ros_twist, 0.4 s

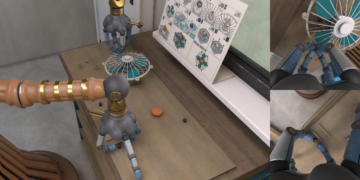R 440 -308 19, 0 0 -100, 100 4 0, 28, tips 0 -24 163, 146 0 157, 0 24 163, -146 0 157. L 633 147 131, 0 0 -100, -2 -100 0, 10, tips 0 13 179, 14 0 179, -1 -16 179, -15 0 179. Base. Camera 230 -881 819, 33 68 -65, 90 -43 0

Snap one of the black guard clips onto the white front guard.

right_twist: {linear: {x: -0.001, y: 0.001, z: -0.010}, angular: {x: 0.00, y: 0.01, z: 0.00}}
right_gripper: {position: 0.029}
right_thumb: {thumb_x: 0.000, thumb_y: 0.000, thumb_z: 0.000}
right_index: {index_x: 0.000, index_y: 0.000, index_z: 0.000}
right_middle: {middle_x: 0.000, middle_y: 0.000, middle_z: 0.000}
right_ring: {ring_x: 0.000, ring_y: 0.000, ring_z: 0.000}
left_twist: {linear: {x: 0.000, y: 0.000, z: -0.018}, angular: {x: 0.00, y: 0.00, z: 0.00}}
left_gripper: {position: 0.000}
left_thumb: {thumb_x: 0.000, thumb_y: 0.000, thumb_z: 0.000}
left_index: {index_x: 0.000, index_y: 0.000, index_z: 0.000}
left_middle: {middle_x: 0.000, middle_y: 0.000, middle_z: 0.000}
left_ring: {ring_x: 0.000, ring_y: 0.000, ring_z: 0.000}
cmd_vel: {linear: {x: 0.000, y: 0.000}, angular: {z: 0.000}}
